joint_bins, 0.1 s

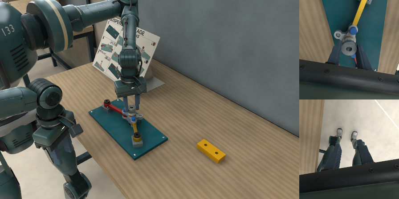R joints 97 10 -104 106 -86 76 70, 353 26 153, 0 0 -100, 41 -91 0, 38. L joints 10 93 -33 134 75 -71 -163, 279 355 95, 0 0 -100, -47 -88 0, 32. Torso joints 473. Base. Camera 859 -147 687, -56 58 -59, 72 69 -1

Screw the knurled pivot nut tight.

128 128 128 128 128 128 128 87 128 127 128 128 128 127 128 99 128 128 128 128
